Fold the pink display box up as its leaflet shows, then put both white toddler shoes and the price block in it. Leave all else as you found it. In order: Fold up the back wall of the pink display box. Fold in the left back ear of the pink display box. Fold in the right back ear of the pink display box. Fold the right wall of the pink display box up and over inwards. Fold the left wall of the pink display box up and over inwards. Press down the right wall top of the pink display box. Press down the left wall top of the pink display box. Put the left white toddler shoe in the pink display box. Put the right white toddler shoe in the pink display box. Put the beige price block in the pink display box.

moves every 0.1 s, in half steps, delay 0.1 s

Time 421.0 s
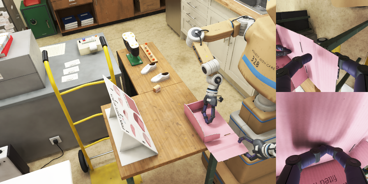C542 R567749459480583448543460419000t500502642i500510647e561663540 L601747415463570561521571433038t500528646i500473646e673674351

L479438506
L462436505
L447434510507502503500
L436436515515502505500
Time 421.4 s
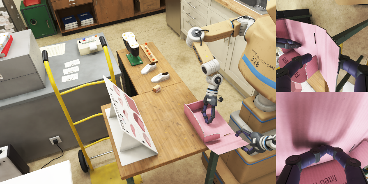C542 R567749459479583448543460419000t500502642i500510647e561663540 L594734417462568562521572434040t500529646i500473646e669671351

L431440522522500506500
L433444531526500507500t500497499
L441454544526500509500
L455468550526500509500t500497499e465516511
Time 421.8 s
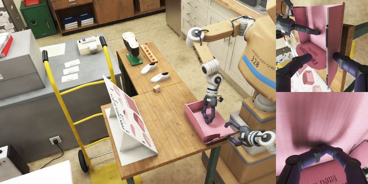C542 R567749459480583448543460419000t500502642i500510647e561663540 L580723423460555573517583447038t500528646i500473646e660673353

L468482555526500509500t500497500
L478492555524498510500
L488504545522498508500
L494512534520500506500
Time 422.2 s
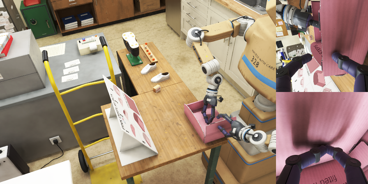C542 R567748459480583448543460419000t500502642i500510647e561663540 L574721433457538581512592463037t500527646i500473646e656679356

L496518523513500506500
L499518515511500504500
L504516497t500502500
L509514482t500503501
